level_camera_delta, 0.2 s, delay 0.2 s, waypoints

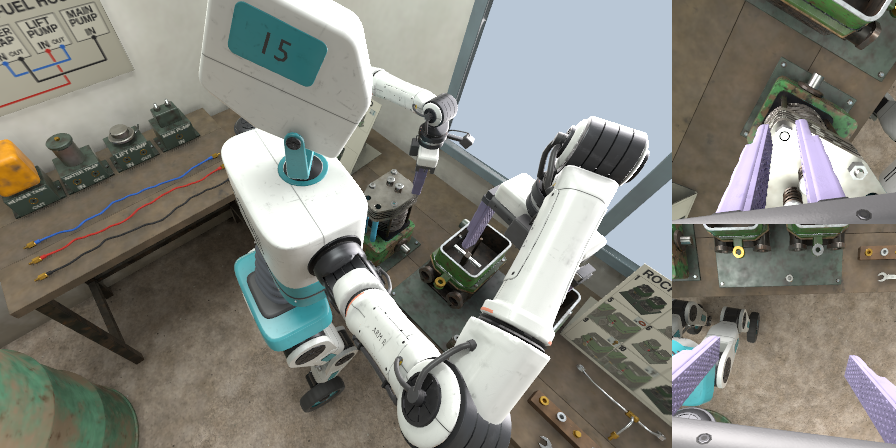R 270 500 264, 0 100 0, 49 0 -87, 128. L 240 746 674, 0 100 0, -23 0 -97, 25. Base. Camera 1036, 0 81 58, 100 -1 0

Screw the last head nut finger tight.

R500500500 L500500499500488500500 B500500500
